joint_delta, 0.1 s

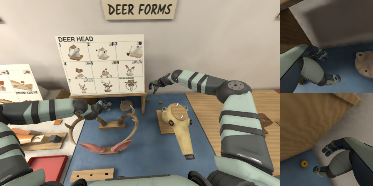R joints 104 31 61 78 34 -7 -56, 628 -127 149, -8 16 -98, 92 40 -1, 38, tips 13 14 105, 19 65 106, 5 65 106, -8 34 56. L joints 111 50 51 123 44 44 12, 515 202 126, 27 -38 -88, -84 -54 -3, 46, tips 13 -10 105, 20 -68 105, 6 -69 105, -8 -34 56. Torso joints 773. Base. Head -3 48. Camera 134 -4 684, 66 -4 -75, -5 -100 0

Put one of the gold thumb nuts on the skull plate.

R480490495486483506497499t500500500i500500500m500500500r500500501 L489469492481489527464501t500500500i500500500m500500500r500501499 B500500500
